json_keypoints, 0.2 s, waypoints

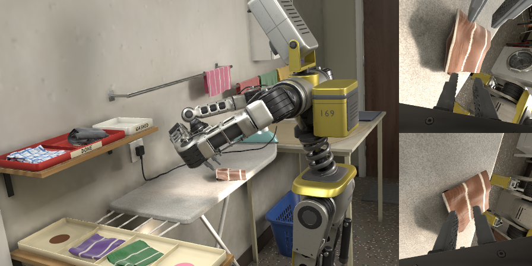R 462 -66 962, -53 -7 -85, -74 -45 50, 25. L 417 23 956, -39 -53 -76, -69 -38 62, 25. Base. Camera -519 1482 1513, 55 -80 -24, -84 -54 -10
{"right": {"points": [525.5, -57.6, 1063.6, 478.7, -56.4, 950.8, 445.7, -76.5, 973.2]}, "left": {"points": [463.0, 86.2, 1046.4, 401.3, 14.5, 969.2, 432.1, 31.4, 941.8]}, "base": [0.0, 0.0, 0.000]}

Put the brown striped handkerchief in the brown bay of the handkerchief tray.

{"right": {"points": [519.4, -71.0, 1084.5, 479.6, -67.8, 968.9, 442.3, -87.4, 991.0]}, "left": {"points": [451.4, 88.6, 1068.1, 395.0, 19.2, 984.6, 432.1, 35.3, 959.7]}, "base": [-0.2, -0.1, 0.000]}
